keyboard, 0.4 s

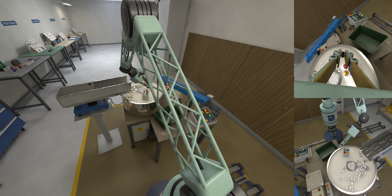R 34 578 885, 63 73 25, -23 49 -84, 15. Camera 769, 0 64 77, 100 0 0

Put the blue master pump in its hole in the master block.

> a43 r14 s7 k9 q20 l25 x3
